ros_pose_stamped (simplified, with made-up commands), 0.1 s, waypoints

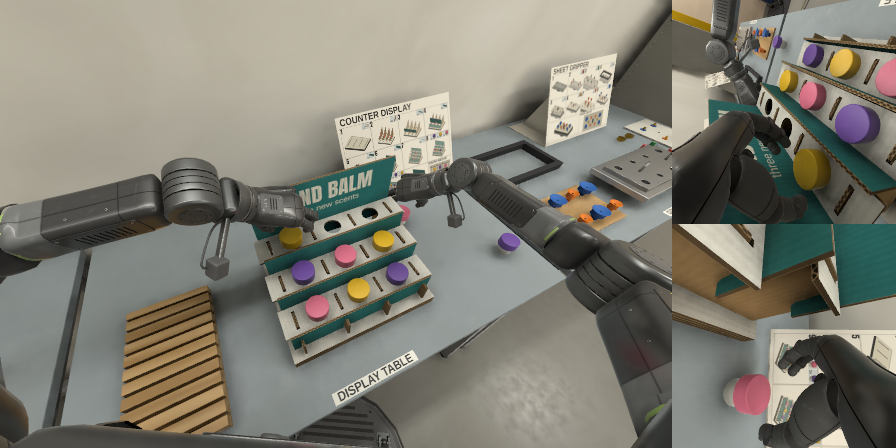R 633 -161 937, 48 -4 -88, 8 100 0, 66, tips 15 6 124, 24 87 125, 7 87 125, -10 40 66, -21 39 60. L 415 128 1062, 46 10 -88, -21 98 0, 56, tips 15 -11 124, 24 -83 125, 6 -83 125, -10 -41 66, -21 -40 60. Base. Head 4 49. Camera 71 6 1474, 66 4 -75, 7 -100 0
right_pose: {position: {x: 0.6325, y: -0.1608, z: 0.9373}, orientation: {x: 0.037, y: 0.969, z: -0.011, w: 0.246}}
right_gripper: {position: 0.0657}
right_thumb: {thumb_x: 0.0150, thumb_y: 0.0062, thumb_z: 0.1244}
right_index: {index_x: 0.0240, index_y: 0.0871, index_z: 0.1252}
right_middle: {middle_x: 0.0067, middle_y: 0.0869, middle_z: 0.1253}
right_ring: {ring_x: -0.0098, ring_y: 0.0402, ring_z: 0.0656}
right_little: {little_x: -0.0215, little_y: 0.0387, little_z: 0.0598}
left_pose: {position: {x: 0.4147, y: 0.1279, z: 1.0620}, orientation: {x: -0.103, y: 0.964, z: 0.028, w: 0.243}}
left_gripper: {position: 0.0565}
left_thumb: {thumb_x: 0.0151, thumb_y: -0.0112, thumb_z: 0.1240}
left_index: {index_x: 0.0240, index_y: -0.0828, index_z: 0.1251}
left_middle: {middle_x: 0.0062, middle_y: -0.0826, middle_z: 0.1251}
left_ring: {ring_x: -0.0097, ring_y: -0.0405, ring_z: 0.0658}
left_little: {little_x: -0.0210, little_y: -0.0395, little_z: 0.0596}
base: {forward: 0.0000, left: 0.0000, turn_left: 0.000}
head: {pan: 0.066, tilt: 0.851}

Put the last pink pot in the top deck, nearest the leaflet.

right_pose: {position: {x: 0.6320, y: -0.1616, z: 0.9255}, orientation: {x: 0.037, y: 0.969, z: -0.011, w: 0.245}}
right_gripper: {position: 0.0662}
right_thumb: {thumb_x: 0.0152, thumb_y: 0.0067, thumb_z: 0.1244}
right_index: {index_x: 0.0240, index_y: 0.0873, index_z: 0.1252}
right_middle: {middle_x: 0.0066, middle_y: 0.0870, middle_z: 0.1253}
right_little: {little_x: -0.0213, little_y: 0.0387, little_z: 0.0599}
left_pose: {position: {x: 0.4144, y: 0.1273, z: 1.0614}, orientation: {x: -0.103, y: 0.964, z: 0.028, w: 0.243}}
left_gripper: {position: 0.0558}
left_thumb: {thumb_x: 0.0152, thumb_y: -0.0121, thumb_z: 0.1240}
left_index: {index_x: 0.0239, index_y: -0.0825, index_z: 0.1251}
left_middle: {middle_x: 0.0062, middle_y: -0.0824, middle_z: 0.1251}
left_ring: {ring_x: -0.0098, ring_y: -0.0408, ring_z: 0.0652}
left_little: {little_x: -0.0212, little_y: -0.0395, little_z: 0.0593}
base: {forward: 0.0000, left: -0.0003, turn_left: 0.000}
head: {pan: 0.068, tilt: 0.851}
